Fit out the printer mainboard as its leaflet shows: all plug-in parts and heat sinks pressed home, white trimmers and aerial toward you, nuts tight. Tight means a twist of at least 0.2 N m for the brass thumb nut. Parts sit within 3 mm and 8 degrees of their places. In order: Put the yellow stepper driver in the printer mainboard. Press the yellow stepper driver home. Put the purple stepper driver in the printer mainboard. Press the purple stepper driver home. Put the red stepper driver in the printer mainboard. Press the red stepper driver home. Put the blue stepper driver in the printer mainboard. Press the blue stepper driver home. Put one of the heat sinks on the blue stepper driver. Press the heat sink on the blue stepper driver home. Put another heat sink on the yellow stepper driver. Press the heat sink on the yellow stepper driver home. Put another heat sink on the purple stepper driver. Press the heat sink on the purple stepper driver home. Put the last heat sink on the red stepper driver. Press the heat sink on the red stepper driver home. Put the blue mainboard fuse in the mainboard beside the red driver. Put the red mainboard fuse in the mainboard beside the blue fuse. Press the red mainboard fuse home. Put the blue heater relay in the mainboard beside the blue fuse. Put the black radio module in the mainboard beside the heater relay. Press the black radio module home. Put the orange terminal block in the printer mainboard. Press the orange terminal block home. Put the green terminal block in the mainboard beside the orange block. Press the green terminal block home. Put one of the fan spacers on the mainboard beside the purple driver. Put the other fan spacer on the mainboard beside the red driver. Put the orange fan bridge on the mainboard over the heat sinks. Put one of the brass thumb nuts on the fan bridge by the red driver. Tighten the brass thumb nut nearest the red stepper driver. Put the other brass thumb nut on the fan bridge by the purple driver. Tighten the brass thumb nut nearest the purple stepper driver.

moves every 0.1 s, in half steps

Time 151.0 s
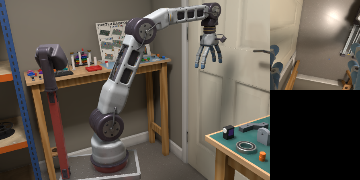C519 R588580571500600500423500436126t519427647i518573646m482573647r482427647e504530530

R500538500e503544494
R500540500e503544494
R500542500e503544494
R500542500e505544493
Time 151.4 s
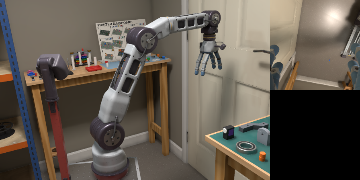C519 R588589571500600500423500436126t519427647i518573646m482573647r482427647e505540529

R500540500e505544493
R500538500e505544493
R500530502e507546493
R500520502e505536495
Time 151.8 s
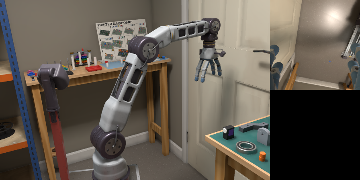C519 R588596571500600500423500436126t519427647i518573646m482573647r482427647e506549527

R498510502e504518498
hold
R500502500
hold
hold
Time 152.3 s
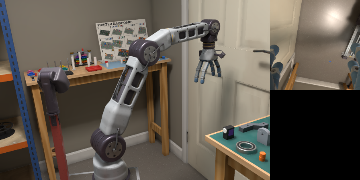C519 R588598571500600500423500436126t519427647i518573646m482573647r482427647e506552527

hold
hold
hold
Ri500501500m500501500r500499500
Rt500499500
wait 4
R501510510500494500500t500503500i500497500m500498500r500502500
R505522524500488500500t500506500i500494500m500494500r500506500
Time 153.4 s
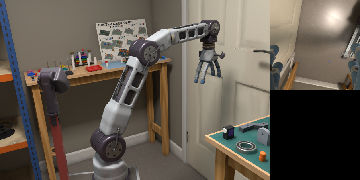C519 R589599573500600500425500434126t519428647i518572647m482573647r482427647e506552527

R505536540500478500500t500509500i500491500m500491500r500509500
R504546552500470500500t500510500i500490500m500490500r500510500
R503554560500466500500t500509500i500490500m500490500r500510500
R504560564500466500500t500507500i500490500m500490500r500510500
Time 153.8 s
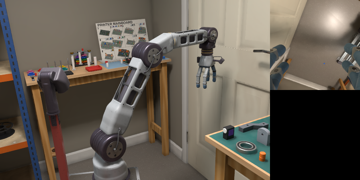C519 R589609584500600499442500419104t519440647i518560647m482560647r482440647e509555533

R500560566500464500500t500505500i500490500m500490500r500510500
R498560565500464500500t500505500i500489500m500490500r500511500
R493560563500464500500t500506499i500489499m500490499r500511499
R491562563500464500500t500507500i500489495m500490497r500511496
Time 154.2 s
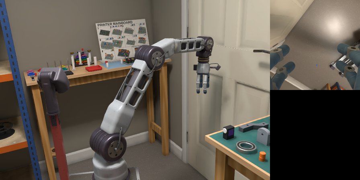C519 R588623598500600499466499406083t519447647i518546646m482547647r482454646e513560541

R489564562500464500500t500508500i500489491m500489492r500511492
R487564562502464500500t500509499i500489487m500489488r500510488
R483564562502464500500t500509495i500490489m500490487r500510488
R481564561500464500500t500509491i500490493m500491491r500509492
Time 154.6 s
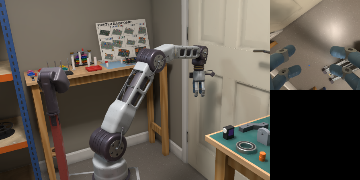C519 R585637612500600499493499400056t519459644i518531632m482532633r482468633e514566549

R477564559500464500500t500508488i500490497m500491496r500510496
R477564559500464500500t500509489i500498499m500495499
R475564557500464500500t500509493i500497500m500496500
R470566556502464500500t500508497i500498500m500496500
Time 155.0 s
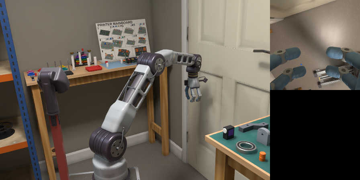C519 R580651624500600498520498402039t519471631i518525631m482525631r482476631e515572557

R468566554502464500500t500507499i500497500m500497500
R466566554500464500500t500495503i500497499m500497499r500503499
R466568552500464500500t500503500i500499500m500499500r500501500
R464568551500464500500
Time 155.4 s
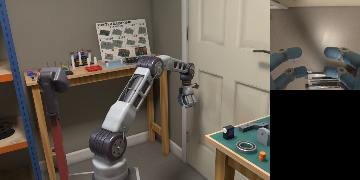C519 R572665636500600498546499411033t519474632i518523630m482523630r482478630e514578565

R459566549500464500500
R457566547500464500500
R457568545502464500500
R455568544502464502500
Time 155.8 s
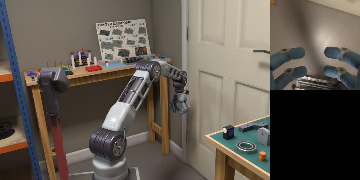C519 R563680646500600499568499427030t519477631i518523631m482523631r482478631e511584573

R453568542500464502500
R450568540500464500500
R450568538500464500500
R448568534500464500500
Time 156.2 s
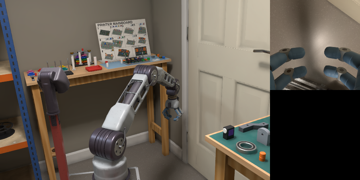C519 R552695655500600498586499448030t519477631i518523631m482523631r482478631e508592581

R445568533500464500500
R449564528502458500500
R470540518502432502500
R491512507500406502500
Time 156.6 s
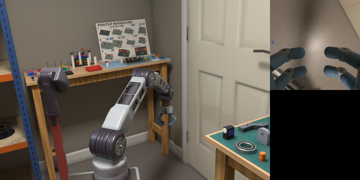C519 R543706659500600498599500490030t519477631i518523631m482523631r482478631e505598587

R500500502500394502500
R500500500500390502500
R500500498500388502500
R500500500500388502500
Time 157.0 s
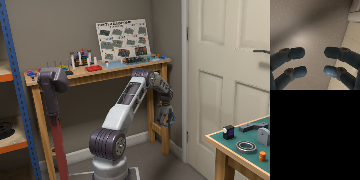C519 R543706659500600498575501566030t519477631i518523631m482523631r482478631e505598587

R500500500500390500500
R496504502500394500500
R475528511500420502500
R452558520500446502500
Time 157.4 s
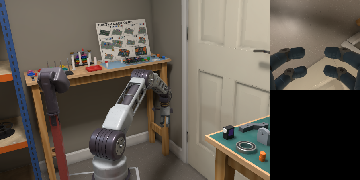C519 R540710661500600498517502599030t519477631i518523631m482523631r482478631e504599588

R438572523498460500500
R436570524500462500500
R438570519500462500500
R437570515500462500500
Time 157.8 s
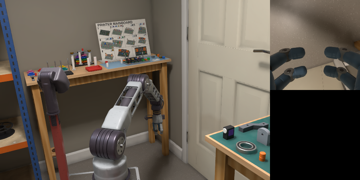C519 R526725665500600498487502599030t519477631i518523631m482523631r482478631e498607594

R435570514500464500500
R435570510500464502500
R434570506500462502500
R434568504500462500500
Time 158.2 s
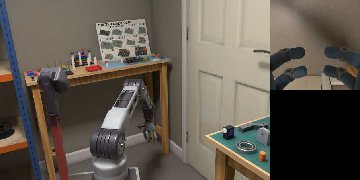C519 R512741667500600498460502592030t519477631i518523631m482523631r482478631e491615600

R434568502500462500500
R434568500500462502500
R433568498500462502500
R435568494500462500500
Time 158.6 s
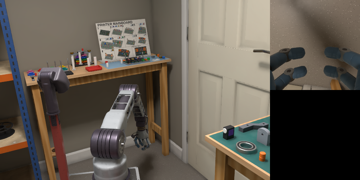C519 R497756667500600497435502576030t519477631i518523631m482523631r482478631e484624604

R434566490500462500500
R434564488500464502500
R436566485500464502500
R436566483500462500500
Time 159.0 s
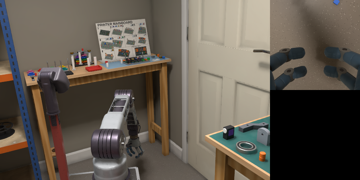C519 R483770664500600497417502555030t519477631i518523631m482523631r482478631e476632607

R437564479500462500500
R439564475500462502500
R438564473500462502500
R438562473500462500500
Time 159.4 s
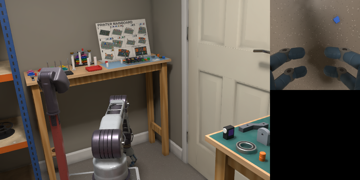C519 R470784658501600497404501529030t519477631i518523631m482523631r482478631e467641608

R440560469500462500500
R444560466500462502500
R445560464500464502500
R445560462500464502500
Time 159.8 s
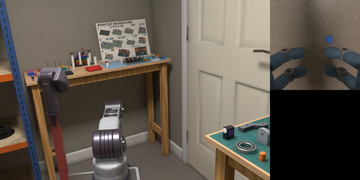C519 R457797651501600497400501501030t519477631i518523631m482523631r482478631e459650608

R447556460500464500500
R453552461500466500500
R464540470500474502500
R478524480500482502500
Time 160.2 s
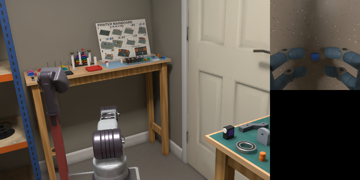C519 R449807644501600497402500479030t519477631i518523631m482523631r482478631e451657607

R489512489
hold
hold
hold
hold
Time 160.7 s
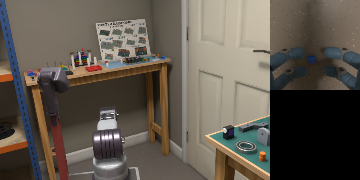C519 R448808643501600497403500477030t519477631i518523631m482523631r482478631e450658607

R507522505500498500500
R513544511
R511550507
R504540504500500500500
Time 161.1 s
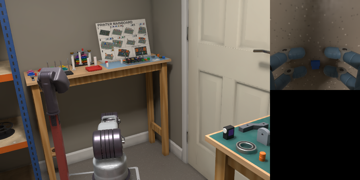C519 R450816644501600497403500476030t519477631i518523631m482523631r482478631e452667606

R500528500
R500518500
R500512500
R500508502
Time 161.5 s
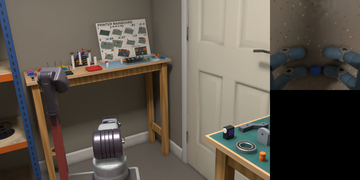C519 R450820644501600497403500476030t519477631i518523631m482522630r482478630e452672605

hold
Rm500501500
Rr500499501
hold
Rt500501500i500498500m500499501r500501501
Rt500505500i500495500m500496501r500504501
Ri500495500
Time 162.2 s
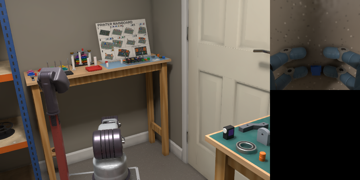C519 R450820644501600497403500476024t519480631i518520631m482521630r482480630e452672605

Rt500504500i500495500m500495500r500505500
Rt500503500i500495500m500495500r500505500
Ri500495500m500495500r500505500
Rt500503500i500495500m500495500r500505500
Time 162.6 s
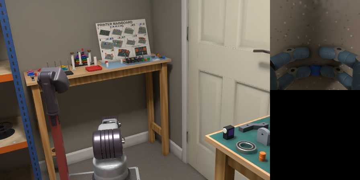C519 R450820644501600497403500476015t519484631i518514631m482516630r482484630e452672604

Rt500503500i500495500m500495500r500505500
Rt500504500i500495500m500501500r500499500
Rt500504500i500495500m500501500r500499500
Rt500504500i500495500
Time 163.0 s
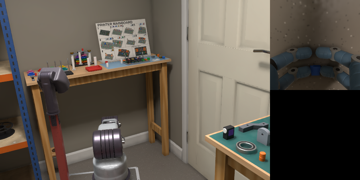C519 R450820644501600497403500476004t519488631i518509631m482516630r482484630e452672604

Rt500504500i500495500
Rt500504500
Rt500504500
Rt500504499
Rt500500499i500498499m500499500r500501500
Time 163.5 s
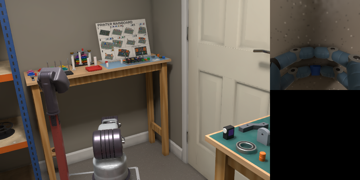C519 R450820644501600497403500476000t519492631i518506631m482516630r482484630e452672604

Rt500501497i500495496m500496498r500504498
Rt500502497i500494496m500495498r500505498
Rm500495498r500505498
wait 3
R500494498
R500488498
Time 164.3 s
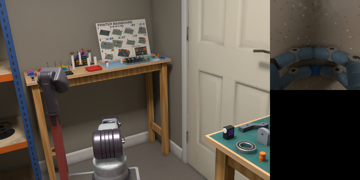C519 R450819644501600497403500476000t519492630i518504630m482515630r482485630e452672605

R498484502t500501500i500497499m500498500r500502500
R498482502r500502499
R500480500i500498499m500498499r500502499
R502482500t500501499
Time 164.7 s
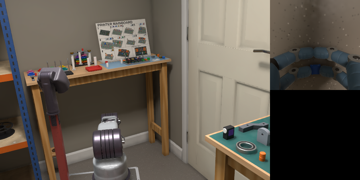C519 R449815644501600497403500476000t519492630i518504630m482515630r482486630e452668606

R500488500
hold
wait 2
R500498500
R500492502e500492504
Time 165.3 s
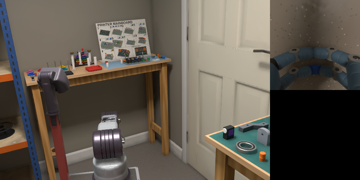C519 R449814644501600497403500476000t519491630i518504630m482515630r482486630e452666606

R500482504e499480508
R500472502e499468512
R500464500e498458514
R500456502e498450516
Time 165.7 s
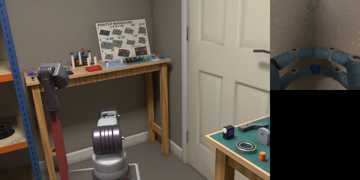C519 R449809644501600497403500476000t519491630i518504630m482515630r482486630e452659608

R500456502e498450516
R500458500e498452514
R500464500e499458512
R500464500e499460512
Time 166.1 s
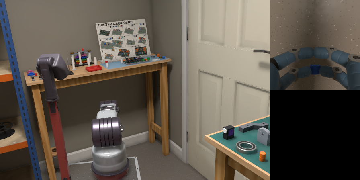C519 R449799645501600497403500476000t519491630i518504630m482515630r482486630e451649612

R500464500e499460512
R500458500e499452512
R500456498e499450512
R500454500e497450512
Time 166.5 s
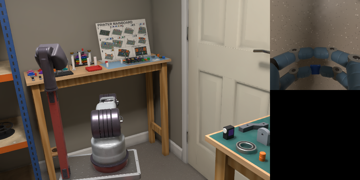C519 R449790645501600497403500476000t519491630i518504630m482515630r482486630e451639614

R500456498e499452510
R500456500e499452508
R500456500e499454508
R500462500e498458504
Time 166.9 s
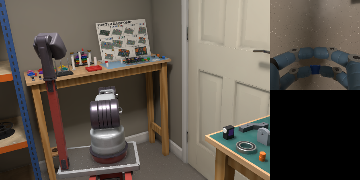C519 R449780645501600497403500476000t519491630i518504630m482515630r482486630e451628616

R502460498e498456504
R502456498e498454504
R500454498e498452504
R500460498e498460502
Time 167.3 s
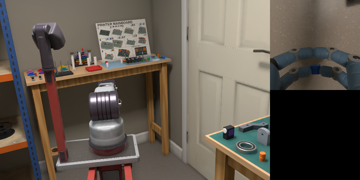C519 R450771644501600497403500476000t519491630i518504630m482515630r482486630e451618617

R500458500e498456502
R500464500e500464500
R500464500e500464500
R500460498e500460500
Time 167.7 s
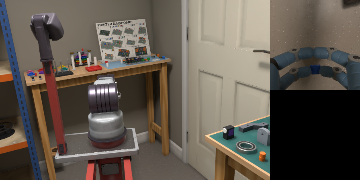C519 R450763644501600497403500476000t519491630i518504630m482515630r482486630e451610617

R500460500e500460500
R500464500e500466498
R500470500e500472496
R500476500e500478496
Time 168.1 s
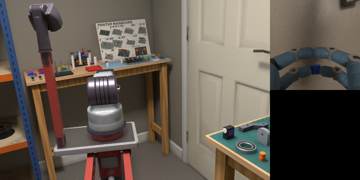C519 R450755644501600497403500476000t519491630i518504630m482515630r482486630e451602617

R500488500e500488496
hold
R500498500
Rt500501499
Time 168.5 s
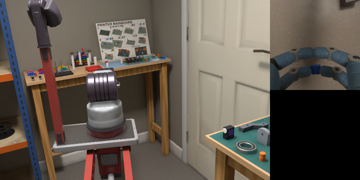C519 R450754644501600497403500476000t519491630i518504630m482515630r482486630e451601617

hold
hold
E499494
E496473
E492441
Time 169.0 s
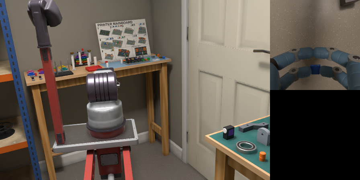C519 R450753644501600497403500476000t519491630i518504630m482515630r482486630e451601617

E488412
E486397
E487403
E490430
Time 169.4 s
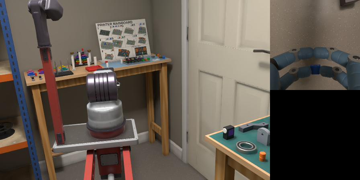C519 R450753644501600497403500476000t519491630i518504630m482515630r482486630e451601617

hold
hold
hold
hold
Rt500502499i500497498
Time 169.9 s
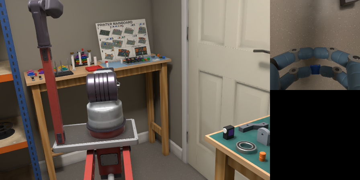C519 R450753644501600497403500476000t519491630i518504630m482515630r482486630e451601617

hold
Ri500497499
R500490502t500501499i500498499
R503474505498502500500
R508450509498504500500
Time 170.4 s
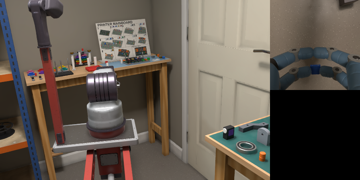C519 R450749645500600496403499477000t519491630i518504630m482515630r482486630e451598617

R511428512498508500500
R511410514496512503500
R512406510495514503500
R513404506495516503500
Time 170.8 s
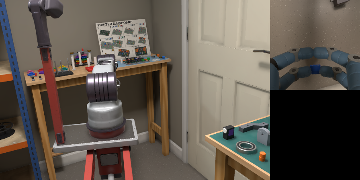C519 R452730647498600494401498486000t519491630i518504630m482515630r482486630e454581618

R513404502495518505500
R514404497493522507500t500502500i500497499
R513404495493524507500
R509404494493526507500
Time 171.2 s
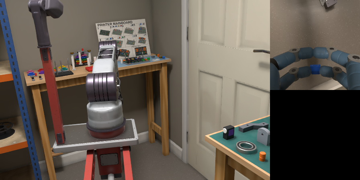C519 R455709646492599491400493503000t519491631i518504630m482515630r482486630e459562616

R507406493493528507500t500501499i500498498
R506412491494530509500
R504418489494530509500
R502422489494528509500i500498499
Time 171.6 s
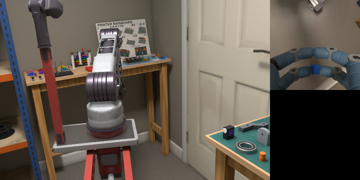C519 R456690644484598490404487525000t519491630i518504630m482515630r482486630e463545611

R502426491494528511500
R500432492494530511500
R496436493494530511500
R495438493494528513500
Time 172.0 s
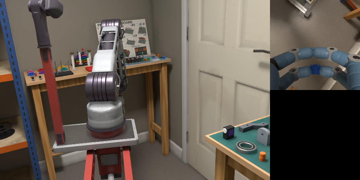C519 R455675643474596491413481546000t519491630i518504630m482515630r482486630e467532605

R495440495494528513500
R495444497494528513500t500502499i500497499
R494444499496528513500
R494446499496528513500
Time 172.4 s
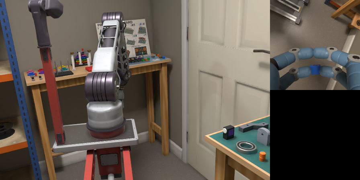C519 R453663642463593495427475564000t519491630i518504630m482515630r482486630e470523599

R492446502495528515500
R493448504495528515500t500501499i500498498
R493448505497528515500
R493450507497528517500
